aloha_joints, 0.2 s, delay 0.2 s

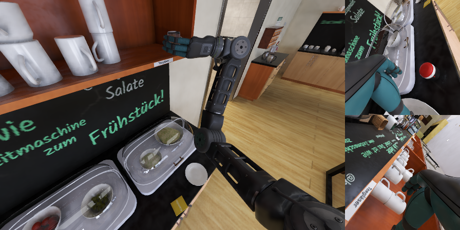R joints 66 21 32 93 74 -99 -120, 571 -420 712, 98 16 15, -16 99 0, 86, tips 15 -4 125, 21 98 125, 4 97 125, -12 98 122. L joints 122 125 -127 109 -73 64 92, 340 534 183, 29 9 -95, -45 89 -5, 96, tips 15 12 123, 21 -106 124, 4 -106 125, -13 -107 122. Torso joints 535. Base. Head -45 41. Camera 220 -60 798, 53 -53 -65, -71 -71 0
[2.136, 2.181, -2.210, 1.900, -1.268, 1.111, 1.599, 1.00, 0.015, 0.012, 0.123, 0.021, -0.106, 0.124, 0.004, -0.106, 0.125, -0.013, -0.107, 0.122, 1.155, 0.360, 0.551, 1.622, 1.288, -1.721, -2.100, 0.90, 0.015, -0.004, 0.125, 0.021, 0.098, 0.125, 0.004, 0.097, 0.125, -0.012, 0.098, 0.122, 0.535, 0.000, 0.000, 0.000, -0.785, 0.714]

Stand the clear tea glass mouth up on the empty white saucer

[2.136, 2.180, -2.207, 1.897, -1.268, 1.114, 1.598, 1.00, 0.015, 0.012, 0.123, 0.021, -0.106, 0.124, 0.004, -0.106, 0.125, -0.013, -0.107, 0.122, 1.153, 0.358, 0.551, 1.625, 1.287, -1.721, -2.098, 0.90, 0.015, -0.004, 0.125, 0.021, 0.098, 0.125, 0.004, 0.098, 0.125, -0.012, 0.098, 0.122, 0.535, 0.000, -0.090, 0.001, -0.782, 0.715]
